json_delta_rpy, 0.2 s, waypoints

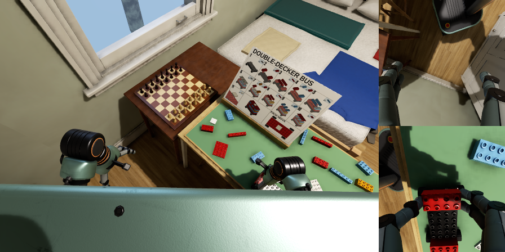R 262 -323 66, 1 -1 -100, 74 -67 2, 57, tips 0 -38 145, 12 36 146, -12 36 146. L 257 258 241, 0 0 -100, -93 36 0, 126, tips 0 75 145, 12 -74 147, -12 -74 147. Base. Camera 113 3 862, 46 1 -89, 2 -100 0

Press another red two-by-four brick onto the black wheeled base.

{"right": {"position": {"x": -2.1, "y": -0.8, "z": -11.3}, "rotation": {"roll": 0.0, "pitch": 0.2, "yaw": 0.1}, "grip": 0.33, "thumb": {"thumb_x": 0.0, "thumb_y": 31.2, "thumb_z": -9.3}, "index": {"index_x": 0.0, "index_y": -26.7, "index_z": -6.7}, "middle": {"middle_x": 0.0, "middle_y": -26.7, "middle_z": -6.6}}, "left": {"position": {"x": 0.4, "y": -0.7, "z": 0.0}, "rotation": {"roll": 0.1, "pitch": 0.1, "yaw": 0.0}}, "base": {"forward": 0.1, "left": 0.0, "turn_left": 0.0}}
